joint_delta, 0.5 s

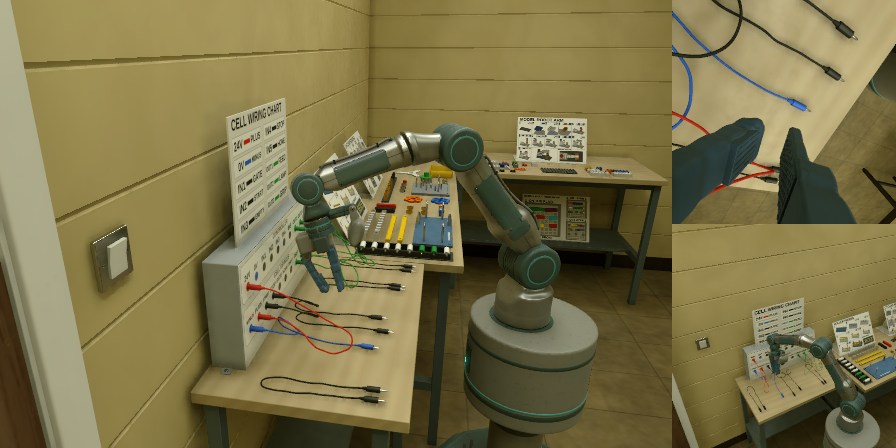R joints -31 31 77 12 86 -78, 476 332 164, -32 5 -95, -91 -30 29, 19. Torso joints 28. Base. Camera 125 1365 716, 30 -89 -34, -95 -32 0

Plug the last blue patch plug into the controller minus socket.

R416501542384519234500
